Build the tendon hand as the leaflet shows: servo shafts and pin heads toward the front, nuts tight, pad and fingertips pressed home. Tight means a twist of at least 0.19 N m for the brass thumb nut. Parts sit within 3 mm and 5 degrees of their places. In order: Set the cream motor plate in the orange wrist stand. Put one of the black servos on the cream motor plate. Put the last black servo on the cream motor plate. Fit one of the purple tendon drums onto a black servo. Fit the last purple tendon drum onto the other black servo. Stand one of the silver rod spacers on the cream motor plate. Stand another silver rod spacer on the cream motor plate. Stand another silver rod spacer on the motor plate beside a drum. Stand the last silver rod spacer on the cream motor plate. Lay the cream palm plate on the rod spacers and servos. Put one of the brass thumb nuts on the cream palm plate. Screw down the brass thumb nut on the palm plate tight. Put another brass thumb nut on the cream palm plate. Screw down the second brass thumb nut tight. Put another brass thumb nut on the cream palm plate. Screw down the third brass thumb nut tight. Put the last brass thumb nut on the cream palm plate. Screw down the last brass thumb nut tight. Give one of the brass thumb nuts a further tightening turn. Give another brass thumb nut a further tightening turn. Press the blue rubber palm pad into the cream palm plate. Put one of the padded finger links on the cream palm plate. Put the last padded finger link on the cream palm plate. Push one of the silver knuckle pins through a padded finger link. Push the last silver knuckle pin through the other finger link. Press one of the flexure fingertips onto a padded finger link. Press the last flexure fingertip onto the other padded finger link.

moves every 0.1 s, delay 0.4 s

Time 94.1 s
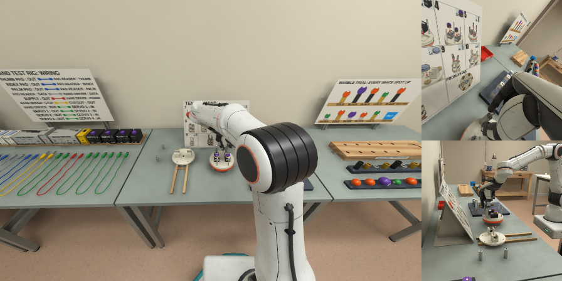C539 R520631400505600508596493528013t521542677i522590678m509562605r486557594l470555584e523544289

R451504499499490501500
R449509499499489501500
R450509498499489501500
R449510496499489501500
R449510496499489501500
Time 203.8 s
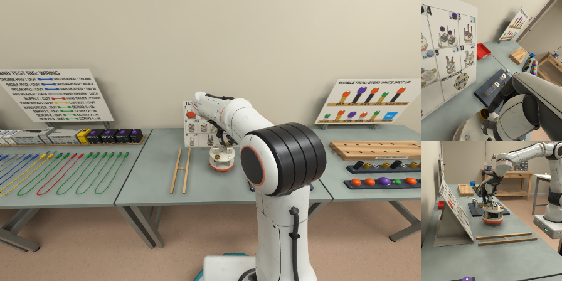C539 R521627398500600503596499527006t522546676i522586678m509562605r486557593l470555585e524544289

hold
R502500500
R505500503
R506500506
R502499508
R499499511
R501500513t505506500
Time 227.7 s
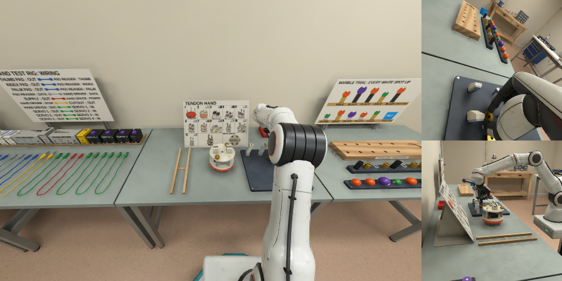C539 R593651396502600501588499452007t522547676i522587678m509563595r486558583l470558575e545557310

R500486499
R500492499r500502499
hold
hold
hold
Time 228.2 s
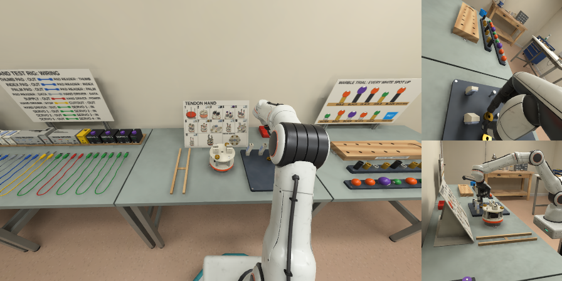C539 R593645396502600502588499452007t522547676i522587678m509564590r486560580l469559573e545556309

hold
R494484497500499500500
R485470494500497500500
R471466491500496500500
R459474489499495500500
R452480486499495500500
R450484485499495500500
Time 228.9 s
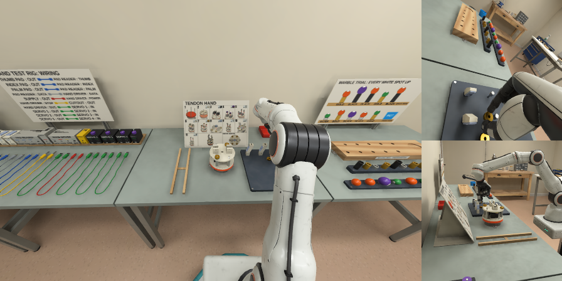C539 R591640395501600502588499453007t522547676i522587678m509564590r486561580l469559572e543553305

R449486485499495500500
R448487486499495500500
R448487485499495501500
R449487484499495501500
R450487484499495501500
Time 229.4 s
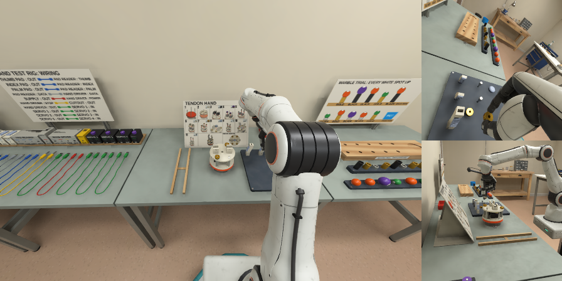C539 R568628389502600501592499462007t522547676i522587678m510564590r486561580l469559572e535546294

R451487486498495501500
R451488487498495501500
R452492489499495501500
R464505491499496501500
R479517494499497501500
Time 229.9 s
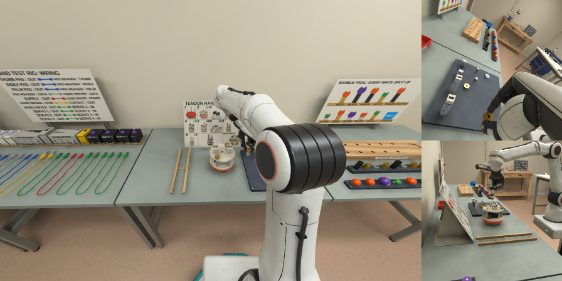C539 R540621382503600501596498471007t522547676i522587678m509564590r486561580l469559572e528543287

R491515497
R498505498
R501499499
hold
R501500499
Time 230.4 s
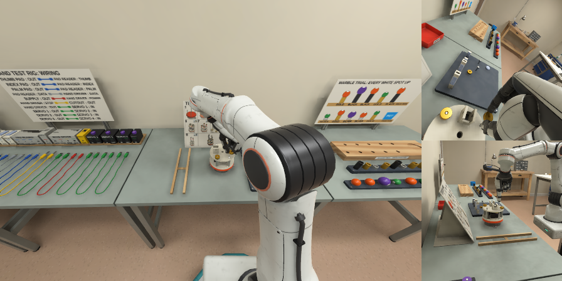C539 R521623377503600500598497478007t522547676i522586678m510564589r486561580l469559572e524543286

R500503499
R499505499
R499504500501500500500
R500501500
R500499500
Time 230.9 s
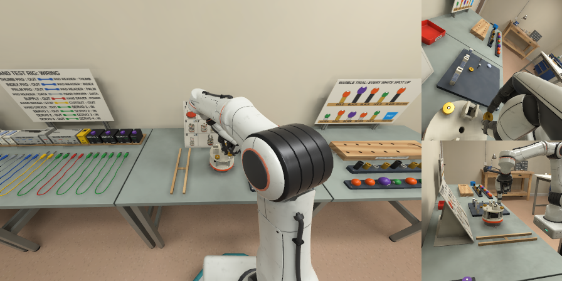C539 R521623377502600500598498478007t522547676i522586678m510564589r486561580l469559572e524543286

R499500500
R498500499
hold
R500499497t502512497
hold
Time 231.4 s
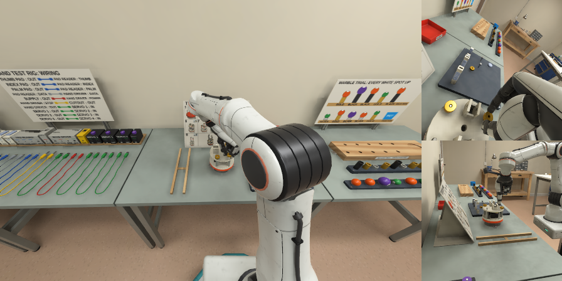C539 R520625378502600500598498478007t522547676i522587678m510564589r486561580l469559572e523543286

R501499498
R502500499
R501503500
R499507500
hold
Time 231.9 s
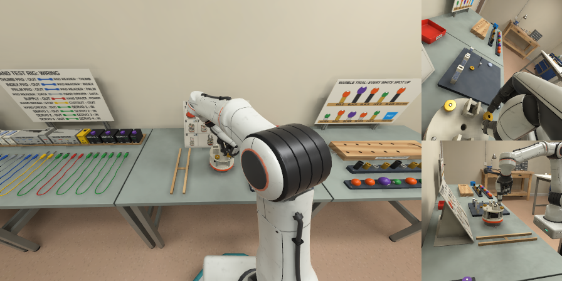C539 R520625377502600501598498478007t522547676i522587678m510564589r486561580l469559572e523543286

hold
hold
Rt500509498i501489497
Rt500503499i500496499
Rt500499500i500501500
